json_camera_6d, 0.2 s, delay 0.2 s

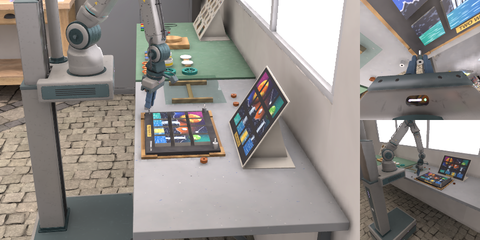R -122 -65 1980, -19 86 48, -43 37 -82, 17. Base. Camera 822, 0 -91 -41
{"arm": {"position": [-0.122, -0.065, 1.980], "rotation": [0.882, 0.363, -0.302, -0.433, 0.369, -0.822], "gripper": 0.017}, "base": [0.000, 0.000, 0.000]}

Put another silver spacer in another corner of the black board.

{"arm": {"position": [-0.122, -0.045, 1.989], "rotation": [0.881, 0.364, -0.301, -0.434, 0.371, -0.821], "gripper": 0.010}, "base": [0.000, 0.000, 0.000]}
